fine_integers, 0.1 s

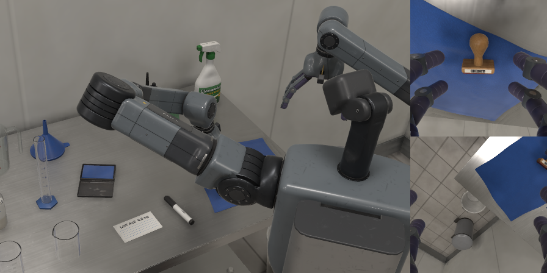R 526 95 343, 0 0 -100, 0 100 0, 151, tips 22 -87 176, 22 87 176, -22 87 176, -22 -87 176. L 474 370 84, 23 -16 -96, 55 83 -1, 86, tips 22 52 176, 22 -52 176, -22 -52 176, -22 52 176. Camera -986 135 1332, 78 14 -61, 23 -97 7
52648,9511,34327,14,31406,-8,15130,2211,-8739,17601,2211,8720,17607,-2211,8720,17607,-2211,-8719,17607,47388,36998,8366,8281,27501,-1239,8558,2211,5232,17626,2211,-5247,17584,-2211,-5216,17579,-2211,5214,17591

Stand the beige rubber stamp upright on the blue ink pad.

52655,9509,34326,10,31406,-3,15130,2211,-8739,17601,2211,8718,17607,-2211,8718,17607,-2211,-8718,17607,47518,36826,7544,8312,27496,-1238,7771,2211,4932,17626,2211,-4747,17584,-2211,-4716,17579,-2211,4714,17591
